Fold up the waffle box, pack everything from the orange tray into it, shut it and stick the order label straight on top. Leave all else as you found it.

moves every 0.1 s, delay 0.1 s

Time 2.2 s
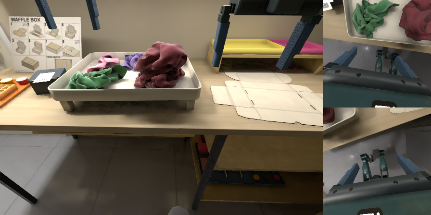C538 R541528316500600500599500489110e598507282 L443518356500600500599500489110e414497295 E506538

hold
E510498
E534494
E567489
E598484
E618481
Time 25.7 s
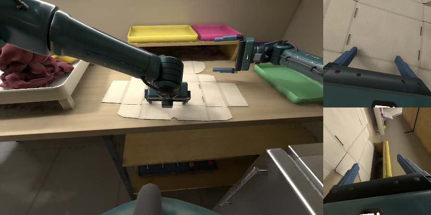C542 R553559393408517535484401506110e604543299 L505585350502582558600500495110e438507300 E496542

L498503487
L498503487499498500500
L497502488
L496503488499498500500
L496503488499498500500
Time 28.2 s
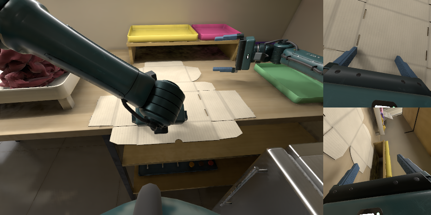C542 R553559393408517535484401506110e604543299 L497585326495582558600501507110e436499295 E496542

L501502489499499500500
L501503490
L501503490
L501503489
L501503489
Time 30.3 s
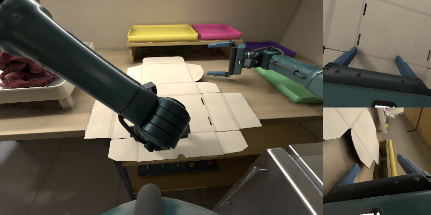C542 R549567397408517534484401506110e597548303 L498586316495582557600500508110e439498295 E496542

L500502500
L500502500
L500502500
hold
hold
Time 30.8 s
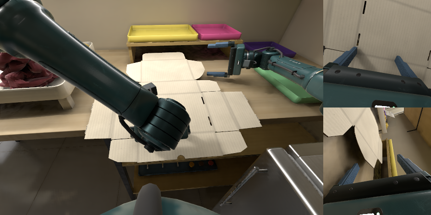C542 R549567397408517535484401506110e597548304 L498586316495582557600500508110e439499295 E496542

R493500500501499500500
R486501499503499500500
R483501499503500501500
R485500499503501501500
R484500499503500501500
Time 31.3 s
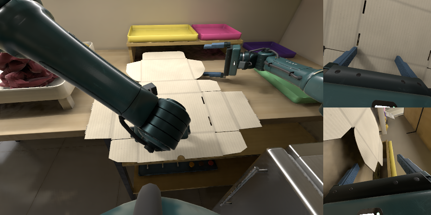C542 R544567397407515535485401502110e598548303 L498586316495582557600500508110e439499295 E496542

R484501499504500501500
R483501500504500501500
R484501499503500501500
R484501499503500501500e498500502
R485501500503500501500
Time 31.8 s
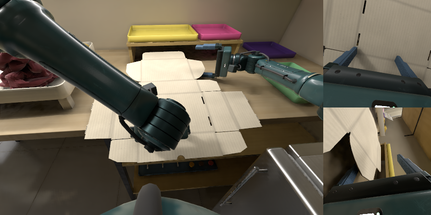C542 R535567396407512535486401496110e597550303 L498586316495582557600500508110e439499295 E496542

R484500500503500501500
R485500499503500501500
R491498498504500501500
R497495497505500501500
R501494497505500501500
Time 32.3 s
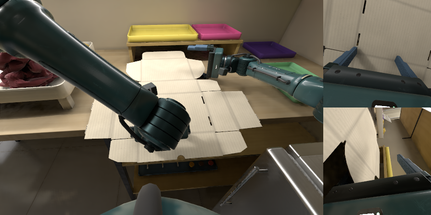C542 R528567396407507536488401489110e597551303 L498586316495582557600500508110e439499295 E496542

R501494497504500500500
R500494497504500500500
R500494496504500501500
hold
R501499500501500500500
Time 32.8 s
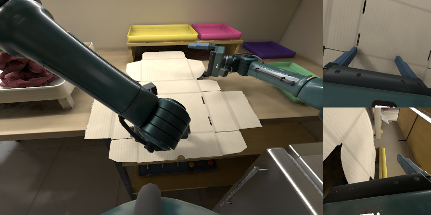C542 R528563394407504537489402481110e599552302 L498586316495582557600500508110e439499295 E496542

hold
hold
L500498501
L501494502501500500500
L501491503502500500500
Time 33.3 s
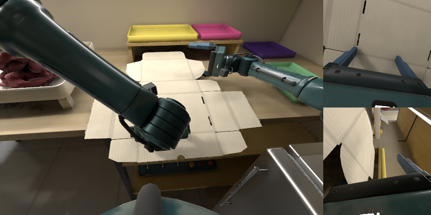C542 R528563394407504537489402481110e599551302 L498586317495582557600500508110e439498295 E496542

L501491503502500500500
L501492503502500500500
L501493504
L502494510502500500500
L503496515504500500500
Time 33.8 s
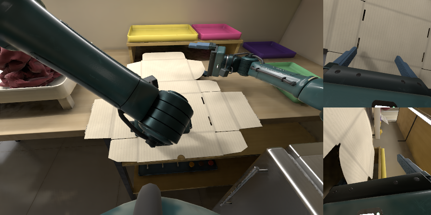C542 R528563394407503537489402481110e599551302 L498582318495580560600500508110e439496294 E496542

L504498517504500501500
L504498517504500501500e506499500
L504497517504500500500
L505496518504500500500
L504497517503500500500
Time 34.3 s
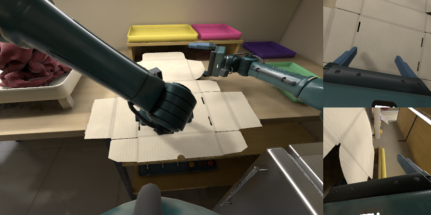C542 R528563394407503537489402481110e599551302 L501579328494575566600500508110e441497294 E496542

L504497517503500500500
L504497517504500500500
L504498516504500500500
L502501511
L500503506
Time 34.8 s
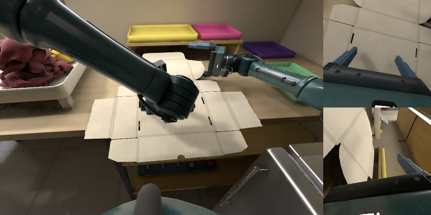C542 R528563394407503537489402481110e599551302 L503578336494571570600500509110e443498295 E496542

L500505503
L500505503
L500505503
L500505502
L500505502
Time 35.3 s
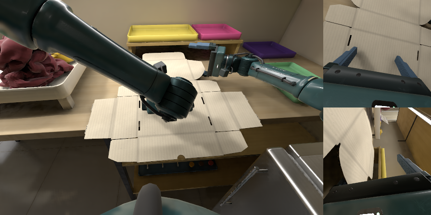C542 R528563394407503537489402481110e599551302 L503581339494571570600500508110e443500296 E496542

L500505503
L500505502
L499505501
L500506500
R500500500 L500507500
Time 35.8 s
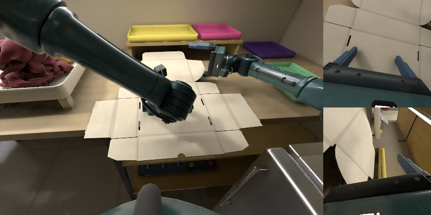C542 R528563394407503537489402481110e599552302 L503583340494571570600500509110e444502297 E496542

L500507500
L500507500
L500507499499501500500
hold
hold
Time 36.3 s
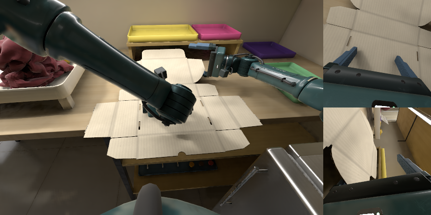C542 R528564394407503537489402481110e599552302 L503584340494570571600500509110e445502298 E496542

R500496497504500500495
R501492494508499501488 L499507500
R501491492511498502500
R502491492512497502491 L499508499
R502492491512496501500
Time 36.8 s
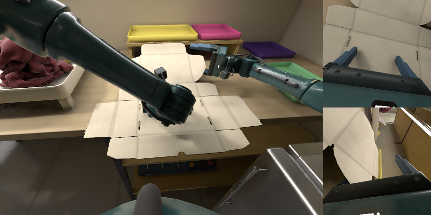C542 R529561391406497535491406468094e601554300 L503584340494570571600500508110e445502298 E496542

R502491491512495501492
R502492490512495500500
R502492490512495500491
R502493490512494500500
R501494491511495500492
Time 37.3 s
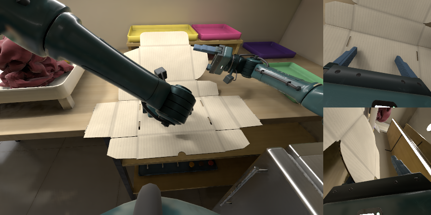C542 R530556386404489525496416447074e601556300 L503584340494570572600500508110e445502298 E496542

R501493491511495499500
R501493490512495499492
R502493490512495499500
R502494490512495499492
R502495490512496499500
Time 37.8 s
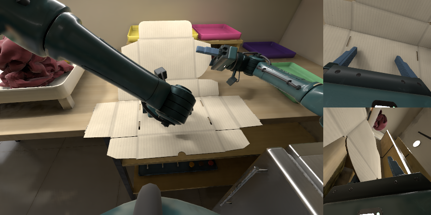C542 R530552380402486513501430429055e600556300 L503584340494570572600500508110e445502298 E496542

R501495490511496498491
R501495490511496497500
R501495490512497497497e504493498
R501495489512498497500
R501495487511497497500
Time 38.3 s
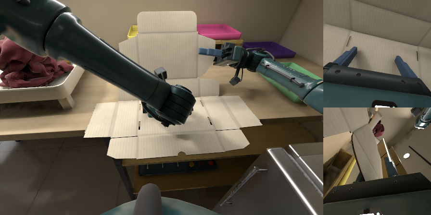C542 R531550374401489503503447415041e602554299 L503584340494570572600500508110e445502298 E496542

R501495486511497497500
R501496486512498497500
R501496485512498497500
R502497485511498497500
R502497485511498496500
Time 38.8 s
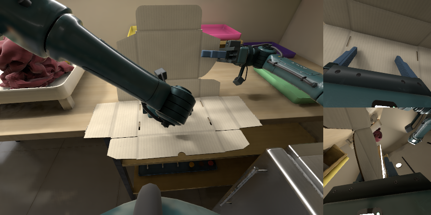C542 R531547367400495498504465406041e606553296 L503584340494570572600500508110e445503298 E496542

R501498485512499496500
R501498485512499498500
R502499485511499499500
R502500485511500500500
R502501485511500501500
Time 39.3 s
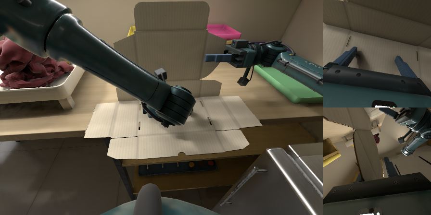C542 R532546358400501496504489401041e613552289 L503584340494570572600500508110e445503298 E496542

R502503484511499501500
R502503485511500501500
R501504485511500501500
R501504485511500501500e509499488
R501504485511500501500
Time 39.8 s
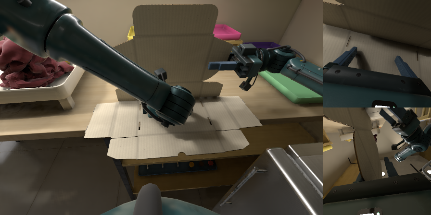C542 R533547349400500496504511401041e619553282 L503584340494570572600500508110e445502298 E496542

R501505485511499500500
R502506486511499501500
R501506487510500501500
R501504492506500500500
hold
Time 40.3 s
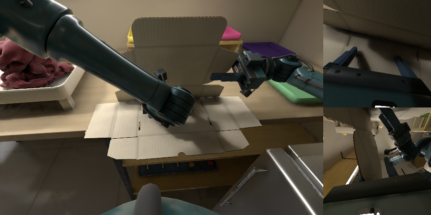C542 R534550342400499496504529404041e622554277 L503585340494570572600500508110e445503298 E496542

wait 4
R500501501
hold
hold
R500499507495500500500
R499496513490500499500
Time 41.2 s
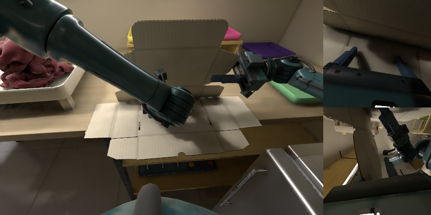C542 R534550342400500495504530405041e621555278 L503585340494570572600500508110e445503298 E496542

R499496515489500499500
R499497514490500499500
R499497513491500499500
R498497512491500499500
R498498513491501500500
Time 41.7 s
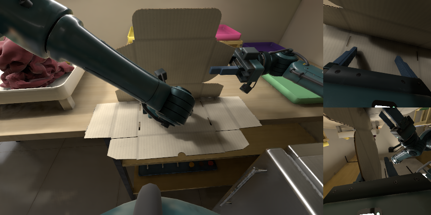C542 R533548349400500495505511401041e618554284 L503585340494570572600500508110e445503298 E496542

R499498514491501500500
R499499514491500499500
R499500512492500499500
R499500507495500500500
R500500503498500500500
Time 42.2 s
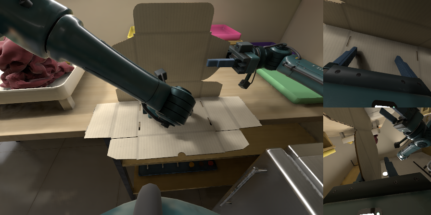C542 R533547355400501495504497400041e615553288 L503585340494570572600500508110e445503298 E496542

hold
hold
R501505495503500500500
R501509490507500501500
R501511489508500501500
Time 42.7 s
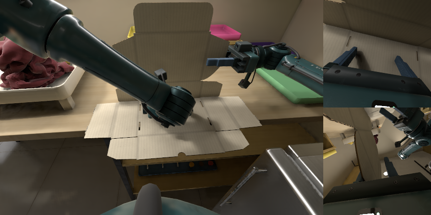C542 R533548354400501495505498400041e616554286 L503585340494570572600500508110e445503298 E496542

R501510490508500501500
R501511490508500500500
R501512490508500500500
R501512491508500501500e505501493
R501512492508500501500
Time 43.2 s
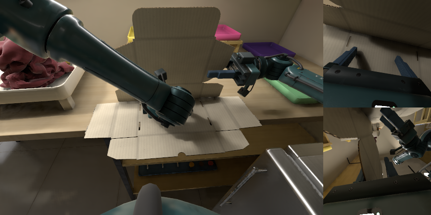C542 R533553349400500496504513401041e618556282 L503585340494570572600500508110e445503298 E496542

R501513492508500500500
R501513493508499500500
R501512493508499501500
R500511493507500501500
R500509493506500500500
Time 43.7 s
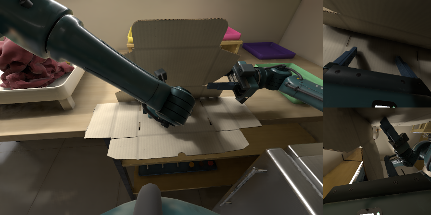C542 R534559344400499495504529404041e620558279 L503585340494570572600500508110e445503298 E496542

R500506493505500500500
R501506493505500500500
R501506492505500500500
R501506492505500501500
R501506493505499501500
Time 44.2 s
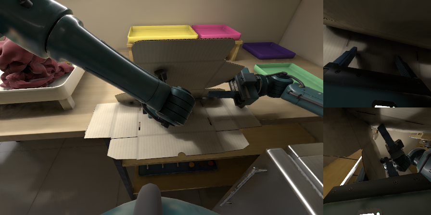C542 R534562340400499496504539408041e622559275 L503585340494570572600500508110e445503298 E496542

R501506493505500500500
R501506493504500500500
R500504496503500500500
R500502499
hold
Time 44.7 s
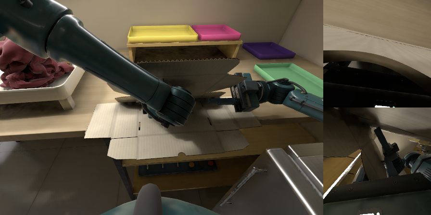C542 R534565336400499496503547412041e623559272 L503585340494570572600500508110e445503298 E496542

hold
R500497505496499500500
R499494510492499499500
R499492513491500499500
R499492513492500499500
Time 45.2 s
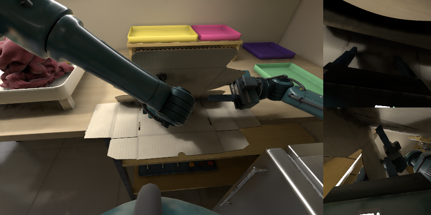C542 R534562339400499495504539408041e622559275 L503585340494570572600500508110e445503298 E496542

R499493513492500499500
R499493513491500500503
R499492512490501500500
R499491512489501499505
R499491513488500499500
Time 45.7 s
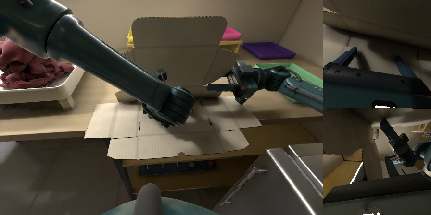C542 R533558346400500496504522403047e619558280 L503585340494570572600500508110e445503298 E496542

R499491513488500499503
R499492513489500499500
R499493514489500499503
R498495515489500499500
R499496516489500499503e492493512
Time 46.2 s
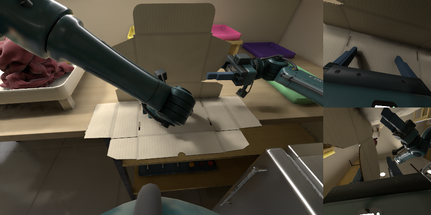C542 R533554352400500495505503400053e616556285 L503585340494570572600500508110e445503298 E496542

R499498516489500499500
R498499514489501499500
R499500509
R500501504498500500500
hold
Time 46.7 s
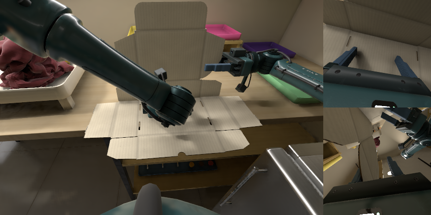C542 R532552359400501495504486401056e612554290 L503584340494570572600500508110e445503298 E496542

hold
R512501501
R524502502
R529503504
R528503505
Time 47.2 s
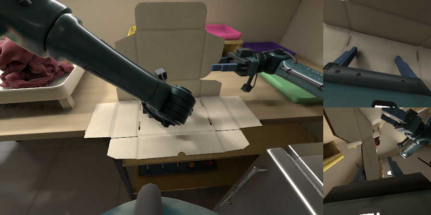C542 R540553359400501495504486401056e613554289 L503584340494570572600500508110e445503298 E496542

R528502505
R528502504
R527502504
R526503505500500499486
R517508506502499494500
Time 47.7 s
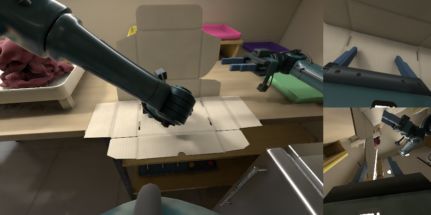C542 R556554361400501496504486401052e613553289 L503584340494570572600500508110e445503298 E496542

R509513507504498489476
R505514508505498486500
R504514508506498486480
R505514508506498486500
R505514508505497486481
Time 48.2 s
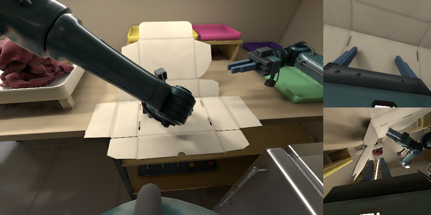C542 R559560365403523493505494400015e610550293 L503584340494570572600500508110e445503298 E496542

R505515508505498486500
R504514508505498486500
R501513505503499488500
R496512503502500489500e500492502
R494511502501500490500
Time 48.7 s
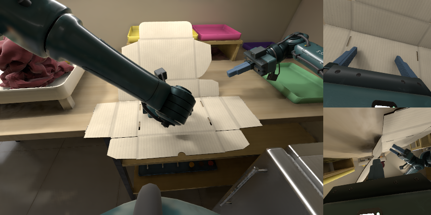C542 R560568368413548493508500400000e606546297 L503585340494570572600500508110e445503298 E496542

R494511501501500490500
R494512501501500490500
R495511502501500491500
R492511501500500495500
R490511500
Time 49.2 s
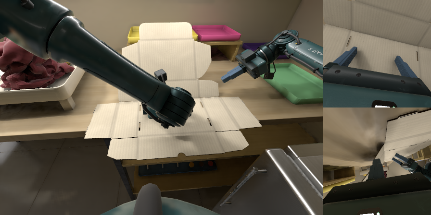C542 R557574368422562493508500400000e606544297 L503585340494570572600500508110e445503298 E496542

R489511499
R489510499
R488510499
R485512498
R488510497
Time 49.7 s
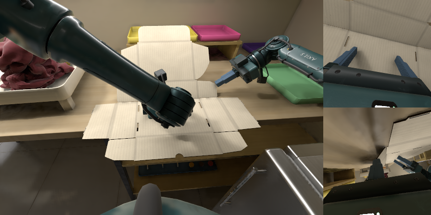C542 R552579369421562495507501400000e606546297 L503585340494570572600500508110e445503298 E496542

hold
hold
hold
R500502499
R505501499
R509500500
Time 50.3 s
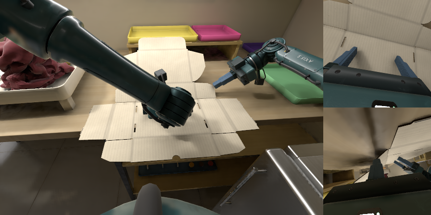C542 R552580368421562494508500400000e606547297 L503585340494570572600500508110e445503298 E496542

R511499501
R511498502
R511498502
hold
R502500501500500499500
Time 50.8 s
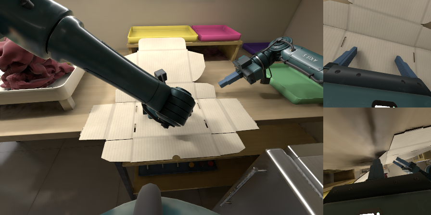C542 R557579368421561494508500400000e606546297 L503585340494570572600500508110e445503298 E496542

hold
hold
hold
L499508501 B499500500
L499508503 B497500500
L499508505 B494500500
